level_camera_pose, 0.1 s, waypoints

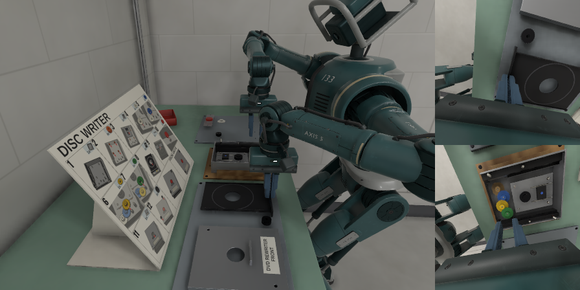R 121 358 804, -1 100 0, -100 -1 7, 22. L 130 421 566, 1 100 0, -100 1 7, 3. Base. Camera 448, -1 45 89, 100 1 0
R530589451499600500400499507022 L532605391501600500400501507003 B500500500

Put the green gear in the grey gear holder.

R530594451500600500400500507022 L532605392500600500400500507000 B501500500
